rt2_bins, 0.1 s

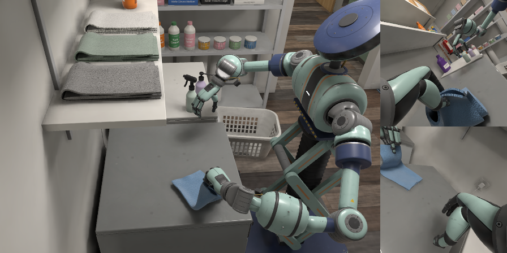R 502 -134 150, 0 0 -100, 92 40 0, 60, tips 15 9 124, 21 85 125, 4 84 125, -13 85 122. L 537 261 119, 20 -46 -86, -36 79 -50, 0, tips 15 -33 125, 17 -51 125, 6 -45 63, -10 -43 56. Camera 721 1072 1036, -9 -78 -62, -99 10 2

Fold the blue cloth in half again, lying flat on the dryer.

0 128 128 128 128 128 128 93 128 128 128 128 128 128 128 128 128 128 128 128 132 118 128 138 133 129 255 128 128 128 128 128 128 128 128 128 128 128 128
